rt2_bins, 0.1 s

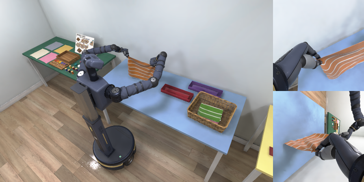R 665 -194 297, 52 27 -81, -62 77 -14, 0, tips 11 40 125, 17 51 126, 6 45 63, -11 43 56, -22 42 51. L 651 166 305, 16 -25 -96, -99 -4 -15, 0, tips 13 -40 125, 17 -51 126, 7 -45 63, -10 -43 56, -22 -42 51. Base. Camera -529 -1050 1336, 52 51 -69, 63 -77 -10

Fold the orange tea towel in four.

0 125 128 124 128 128 128 255 128 128 128 128 128 128 128 128 128 128 128 128 128 128 128 125 128 124 128 127 128 255 128 128 128 128 128 128 128 128 128 128 128 128 128 128 128 128 128 128
